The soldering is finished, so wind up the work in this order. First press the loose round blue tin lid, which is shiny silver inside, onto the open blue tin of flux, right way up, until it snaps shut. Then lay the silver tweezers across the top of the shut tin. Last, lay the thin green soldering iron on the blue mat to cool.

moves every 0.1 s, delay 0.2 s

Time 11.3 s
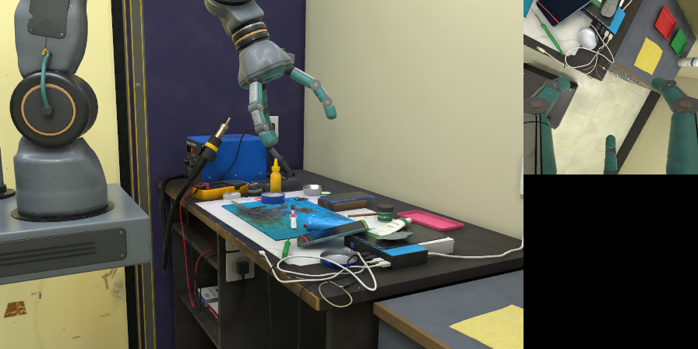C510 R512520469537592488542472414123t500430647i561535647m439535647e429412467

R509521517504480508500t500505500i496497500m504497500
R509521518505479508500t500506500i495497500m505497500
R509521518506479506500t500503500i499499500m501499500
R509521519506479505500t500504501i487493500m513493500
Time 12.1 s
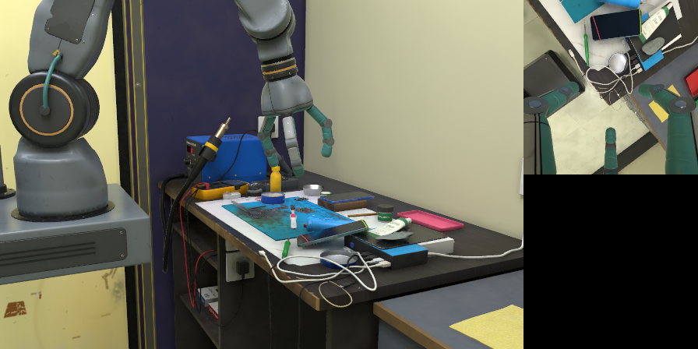C510 R518535483522597514582490443095t500441647i547527647m453527647e451417468

R510518521512481498500
R510518521513482497500
R510519521514483496500
R510520521516485494500
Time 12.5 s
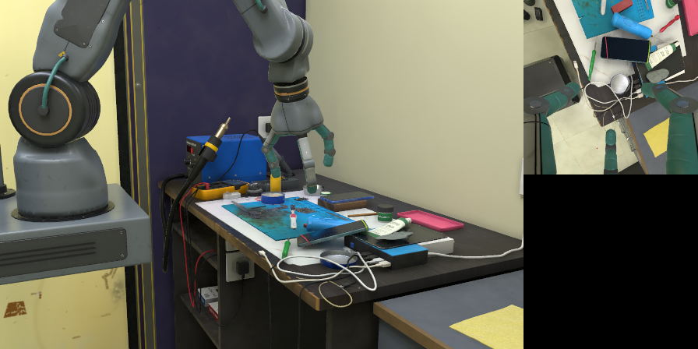C510 R521542491517593532593495463099t500442647i550529647m450529647e461422468

R510522521518487493500
R510526521519490491500
R510531521519493490500
R509535520518497490500
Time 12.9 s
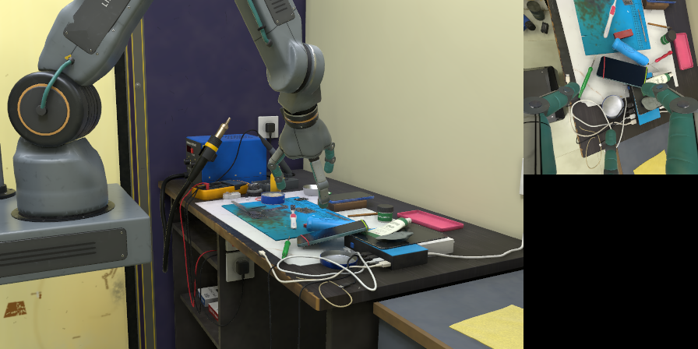C510 R525550499517583553597495478099t500442647i550529647m450529647e474430466

R508537517515500491500
R506532512511501493500
R503524508507501495500
R501513504
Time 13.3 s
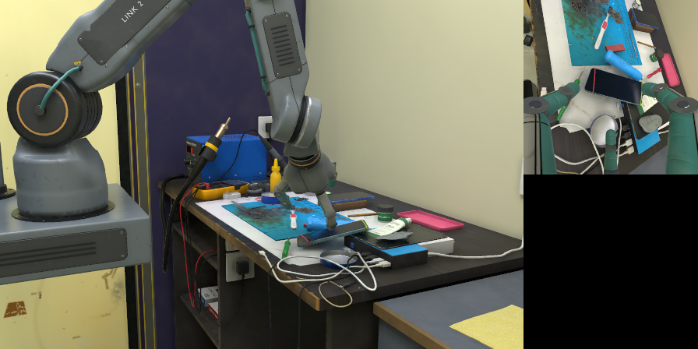C510 R528562506523570568597488478099t500442647i550529647m450529647e489444464

R500505502502501499500
R499501501
hold
hold
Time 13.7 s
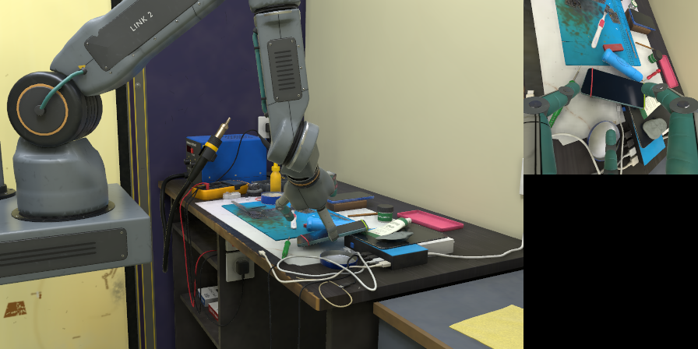C510 R529566507526567570596487477099t500442647i550529647m450529647e493448464

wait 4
R499498500
hold
hold
hold
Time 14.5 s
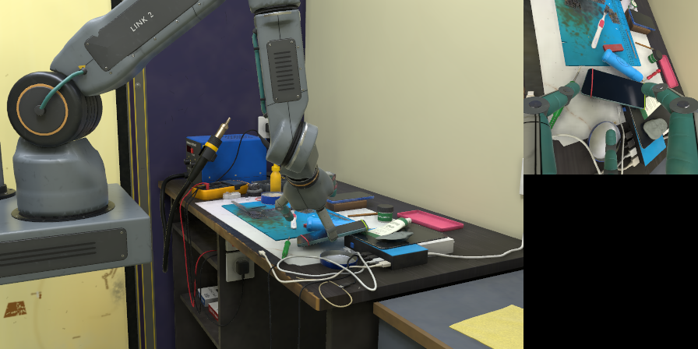C510 R528566507526567570596487477099t500442647i550529647m450529647e493447464

R499506497
R497514494
R496519494
R495519497
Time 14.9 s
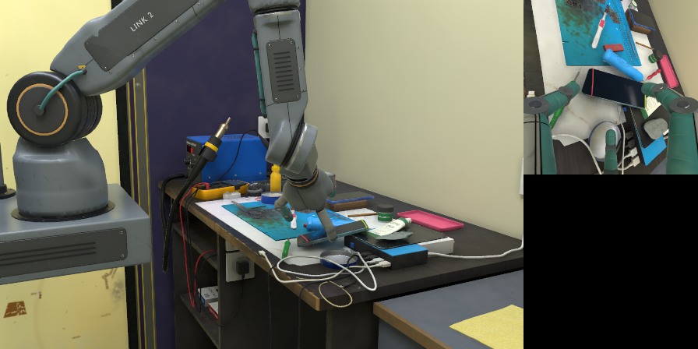C510 R528568506526567570596487477099t500442647i550529647m450529647e494449463

R494515503
R493510509
R492505515
R491502518
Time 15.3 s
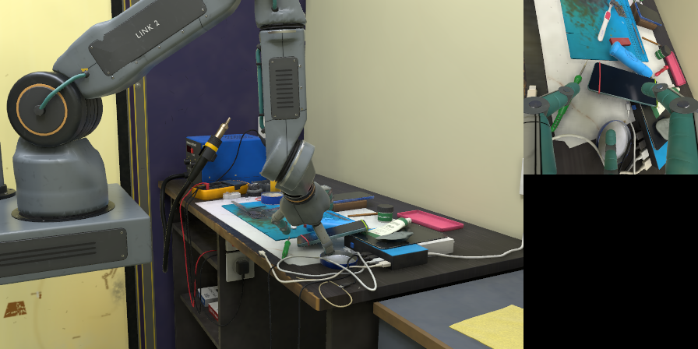C510 R526574507526567570596487477099t500442647i550529647m450529647e497454463

R491500519
R491499517
R493496513500500499500
R495494508499499497500
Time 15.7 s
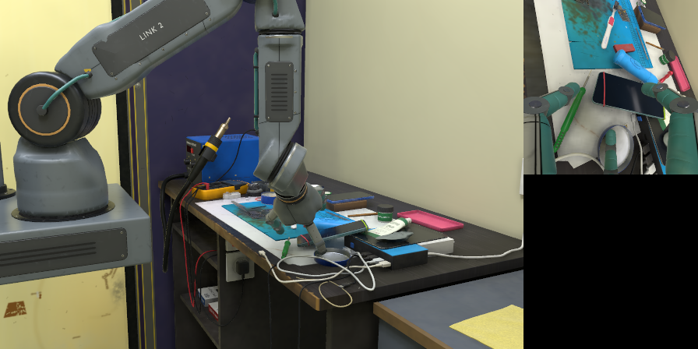C510 R523574513526567570596487477099t500442647i550529647m450529647e497454469

R499490501499500495500
R503487495498502492500t500502500i499499500m501499500
R510489487498506490500t500501500
R516493481497509489500t500501500
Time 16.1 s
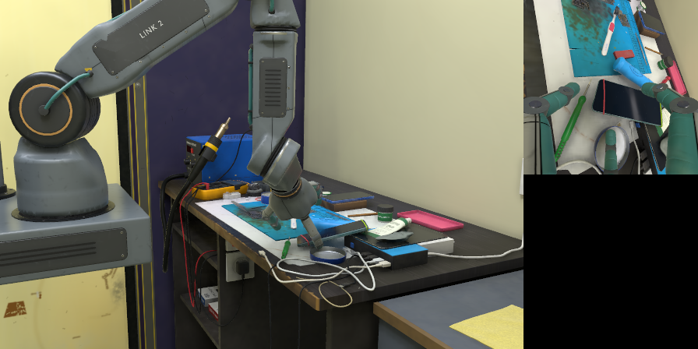C510 R523571515530566569595482477099t500442647i550529647m450529647e496452471

R522498476496512489500
R524501475496514489500
R522502477496514490500
R519502481497512492500
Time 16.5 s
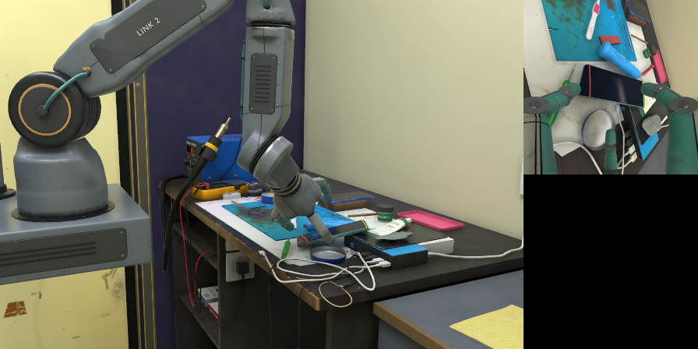C510 R530570507547564561588468466097t500443647i549528647m451528647e496451469

R511501488
R505500494
R501499498500501499500
hold
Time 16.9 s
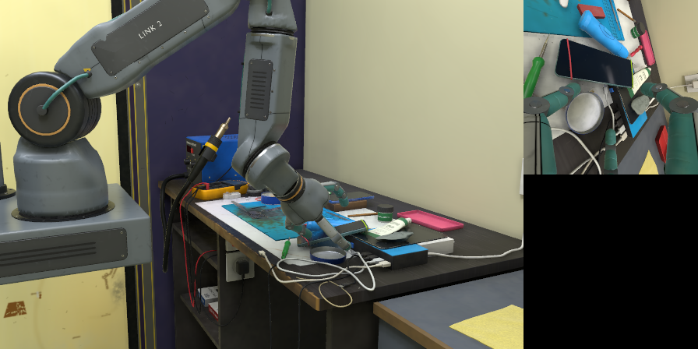C510 R535571502557562554582461458097t500443647i549528647m451528647e497453468

hold
hold
R499506500500502500500
R499513500500505500500
R499518500500506500500
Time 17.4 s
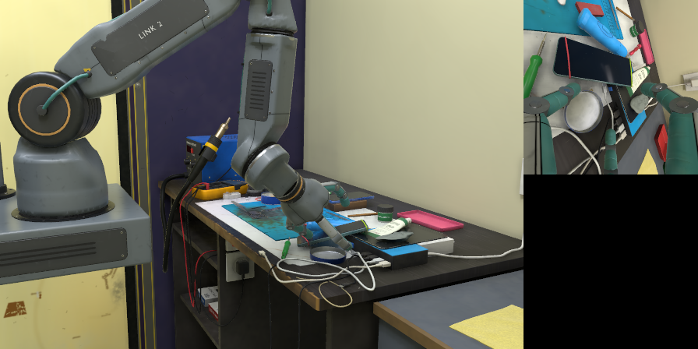C510 R535571502558561554581461457097t500443647i549528647m451528647e497454468

R499518499500505500500
R499515499
R500511499
R499506500
